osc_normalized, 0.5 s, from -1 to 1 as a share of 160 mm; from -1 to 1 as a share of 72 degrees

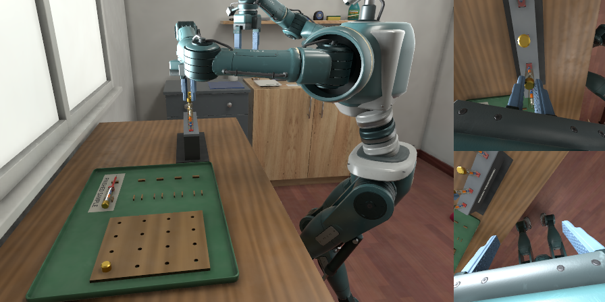R 417 -3 331, 0 0 -100, 0 -100 0, 110. L 522 198 193, -1 0 -100, -93 -36 1, 17. Base. Camera -187 1048 442, 51 -77 -38, -84 -55 0

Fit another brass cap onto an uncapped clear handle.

[0.000, 0.000, 0.000, 0.000, 0.000, 0.000, -1.00, 0.001, -0.005, -0.033, 0.000, 0.000, 0.000, 0.84, 0.000, 0.000, 0.000]
